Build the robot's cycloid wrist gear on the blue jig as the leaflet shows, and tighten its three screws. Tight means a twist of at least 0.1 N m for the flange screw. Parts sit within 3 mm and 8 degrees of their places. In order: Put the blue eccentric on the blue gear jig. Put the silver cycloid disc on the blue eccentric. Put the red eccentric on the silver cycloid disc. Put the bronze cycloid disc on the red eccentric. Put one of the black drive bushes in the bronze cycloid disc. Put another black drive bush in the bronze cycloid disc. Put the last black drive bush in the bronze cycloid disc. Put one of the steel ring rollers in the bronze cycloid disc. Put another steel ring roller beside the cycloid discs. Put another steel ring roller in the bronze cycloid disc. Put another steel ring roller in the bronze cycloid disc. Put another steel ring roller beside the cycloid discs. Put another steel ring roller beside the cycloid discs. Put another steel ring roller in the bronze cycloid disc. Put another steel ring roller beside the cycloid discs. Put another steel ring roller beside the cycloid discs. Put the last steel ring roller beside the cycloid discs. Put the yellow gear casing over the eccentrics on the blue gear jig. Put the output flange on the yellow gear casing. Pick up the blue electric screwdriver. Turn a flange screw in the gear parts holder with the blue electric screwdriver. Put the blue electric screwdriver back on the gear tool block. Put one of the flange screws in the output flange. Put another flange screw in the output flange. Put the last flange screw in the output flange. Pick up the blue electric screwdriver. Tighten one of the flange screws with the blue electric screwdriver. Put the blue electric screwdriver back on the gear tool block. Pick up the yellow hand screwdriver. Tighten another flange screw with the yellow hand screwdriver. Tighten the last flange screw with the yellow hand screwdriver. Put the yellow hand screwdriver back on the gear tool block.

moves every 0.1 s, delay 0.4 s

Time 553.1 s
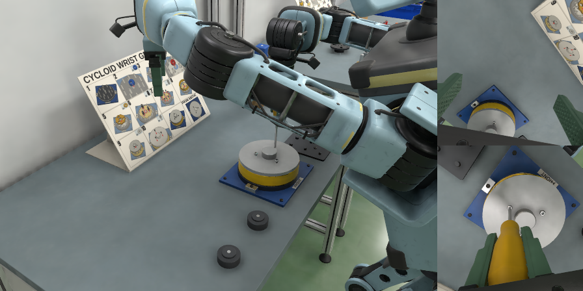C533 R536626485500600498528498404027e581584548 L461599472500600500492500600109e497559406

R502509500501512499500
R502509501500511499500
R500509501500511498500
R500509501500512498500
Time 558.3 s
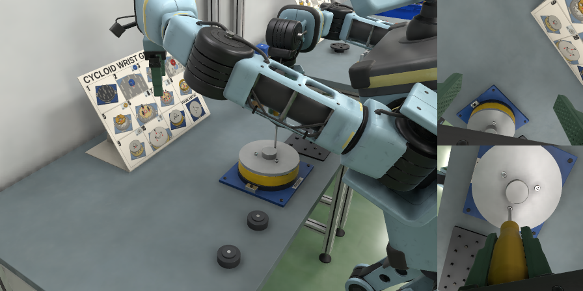C533 R537626486501600499400501501027e581581548 L461599472500600500492500600109e497559406

R500509499500511500500
R500509500500511500500
R500509500500508500500
R500509500500504500500
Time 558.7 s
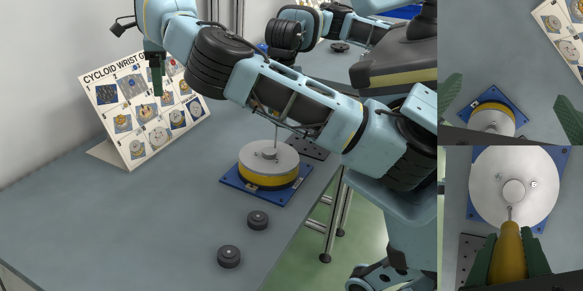C533 R537626486501600498401502516027e581581548 L461599472500600500492500600109e497559406

hold
hold
R500506500
R500503499
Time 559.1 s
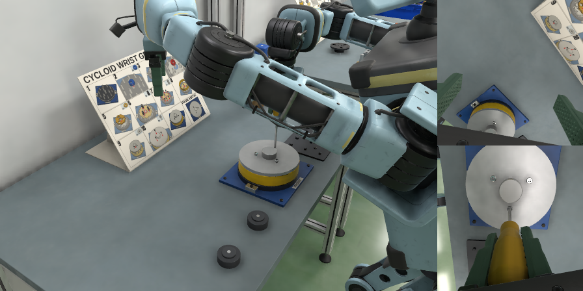C533 R537626485501600499404501529027e581581548 L461599472500600500492500600109e497559406

R500500499
R500498499
R500495500
R500494501500499500500
R499495501500493500500
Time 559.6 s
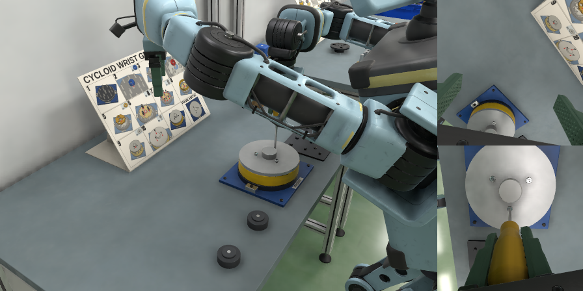C533 R537626485501600499405501530027e581580548 L461599472500600500492500600109e497559406

R499496501499485500500
R499497501499482500500
R500498500500482500500
R500499499500481500500
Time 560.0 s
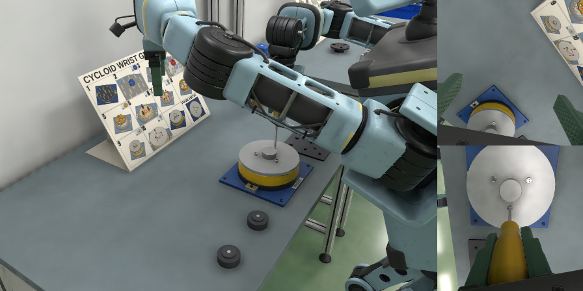C533 R537624485501600499404501528027e581579548 L461599472500600500492500600109e497559406

R500499499500481500500
R501499500500482501500
R501499500500482501500
R499499500500482500500
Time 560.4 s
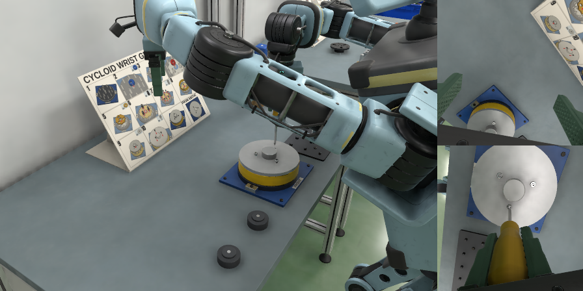C533 R536623486501600498400501502027e581580548 L461599472500600500492500600109e497559406

R499500500500482500500
R500500500500482500500
R500500500500482500500
R500500500500481500500
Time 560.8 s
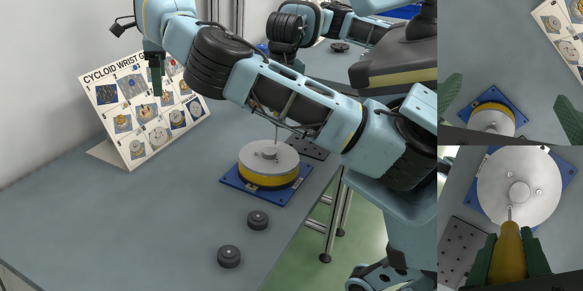C533 R537623486501600499403500474027e581580548 L461599472500600500492500600109e497559406

R501501500500481501500
R501501500499482501500
R500500500499482500500
R500500500500482500500
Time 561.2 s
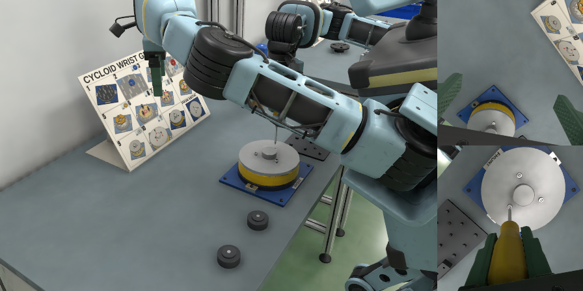C533 R536622485501600499414500448027e581581547 L461599472500600500492500600109e497559406

R500500500500482500500
R500500500500482500500
R500500500500482500500
R500500500500482500500
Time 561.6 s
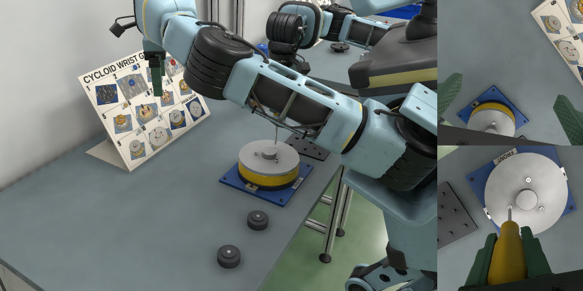C533 R537623486501600498432499427027e581582548 L461599472500600500492500600109e497559406

R499500500500481500500e502492501
R500500500500481501500e503486502
R501499500500482501500
R501500501499482500500
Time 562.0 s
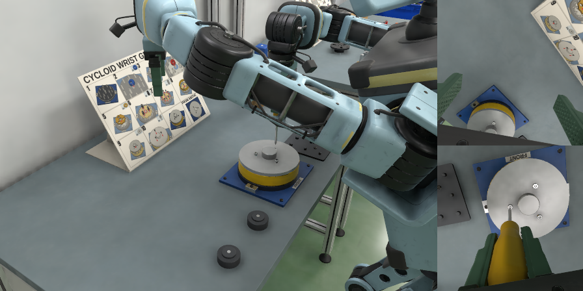C533 R537623486501600499455499411027e580583547 L461599472500600500492500600109e497559406

R499499501499482500500
R499500500500484500500
R499500499500486500500
R500500499500487500500
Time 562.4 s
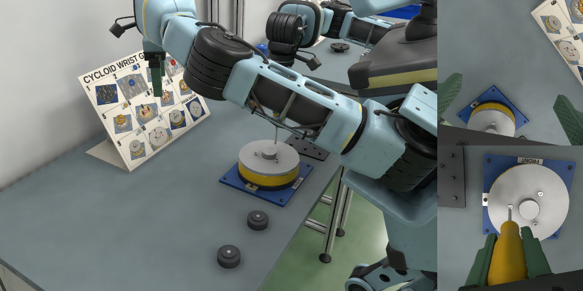C533 R537623486501600499481499402027e581580548 L461599472500600500492500600109e497559406

R500500500500489500500
R501499500500493501500
hold
R500500500500500500500
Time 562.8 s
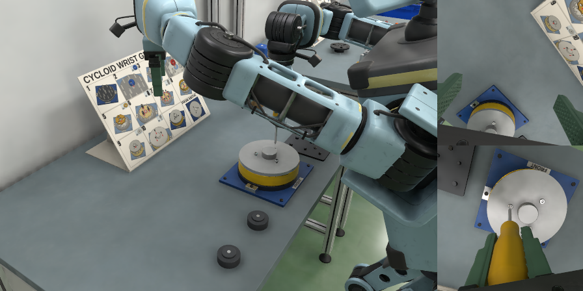C533 R536623486501600498505498400027e581581548 L461599472500600500492500600109e497559406

hold
R500500500500499500500
R501501500500494500500
R501502500500489500500
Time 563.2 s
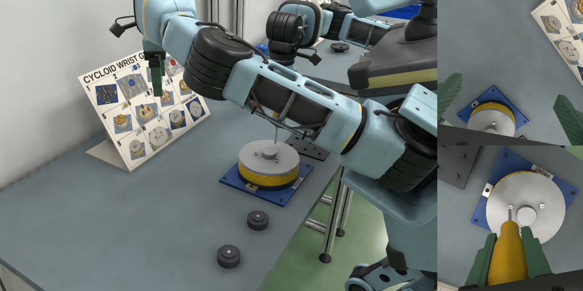C533 R537622485500600498514498401027e581581548 L461599472500600500492500600109e497559406

R500502499501485500500
R500502499501483500500
R500502499500482500500
R500502499500482500500
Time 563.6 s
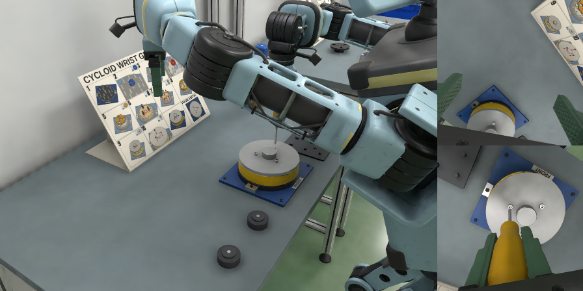C533 R537623485501600499519498402027e581582548 L461599472500600500492500600109e497559406

R500502500500482500500
R499502500500482500500
R501502500500483501500
R501502500500486501500
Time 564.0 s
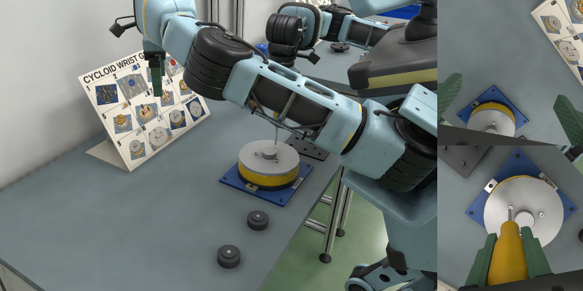C533 R537624485501600499544499410027e580583547 L461599472500600500492500600109e497559406

R500501500500488500500
R500501499500491500500
R500500499500495500500
hold
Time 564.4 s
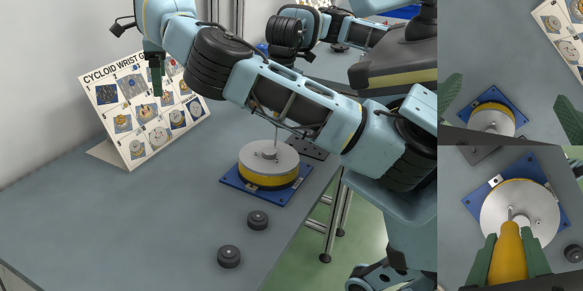C533 R537625485500600500566500425027e580584547 L461599472500600500492500600109e497559406

hold
hold
R500501500
R500503500
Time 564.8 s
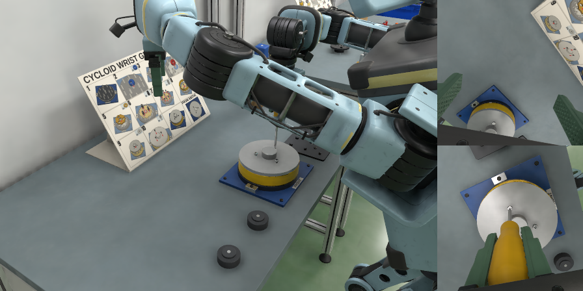C533 R537625485500600500574500432027e580584547 L461599472500600500492500600109e497559406

R500505500
R500506500
R500505500
R500506500
hold
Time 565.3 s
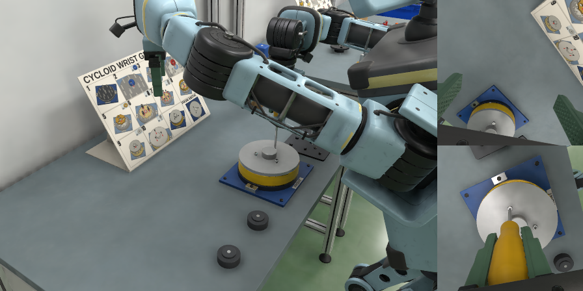C533 R537626485500600500573500432027e580585547 L461599472500600500492500600109e497559406

R500506501
R500505501
hold
hold
hold
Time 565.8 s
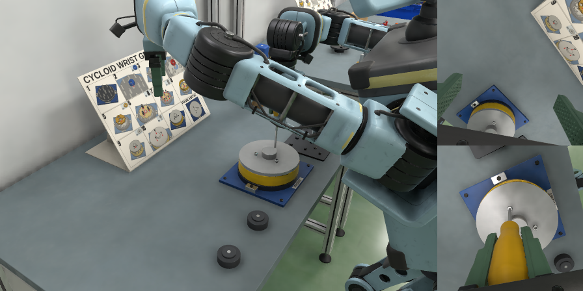C533 R537626485500600500573500432027e580585547 L461599472500600500492500600109e497559406

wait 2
R500506500
R500509500
R500512501
R500514501
hold
R501515501
hold
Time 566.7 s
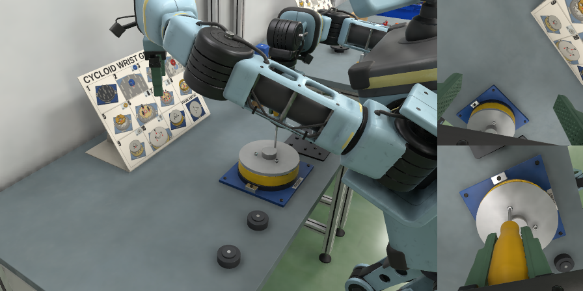C533 R537626485500600500573500432027e580585547 L461599472500600500492500600109e497559406

R501514501
R500514501
R501515501500502499500
R501515501500503499500
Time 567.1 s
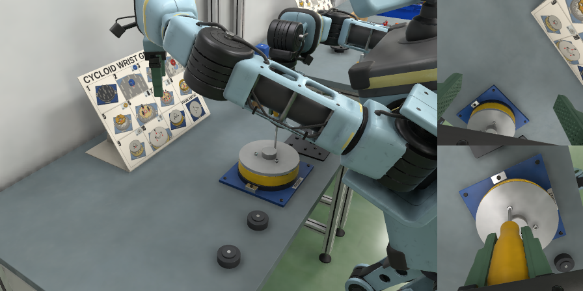C533 R537627485499600500573500432028e580586548 L461599472500600500492500600109e497559406

R501514500501504499500
R500514500501504498500
R500515501500503498500
R501515501500503499500
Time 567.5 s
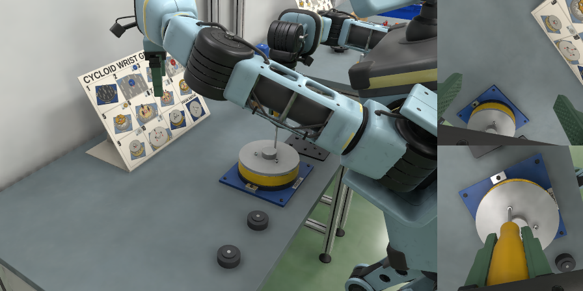C533 R537628485499600500572500430028e580586548 L461599472500600500492500600109e497559406

R501515501500504499500
R501515501500504499500
R501516501500504499500
R500516501500503498500
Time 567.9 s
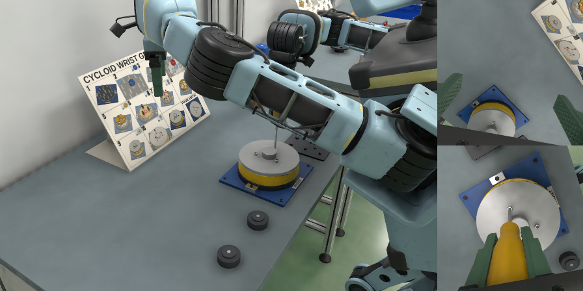C533 R537628484499600500568501427027e580586547 L461599472500600500492500600109e497559406

R500516501500503498500
R501515501500504499500
R501515501500504499500
R501516502499503499500
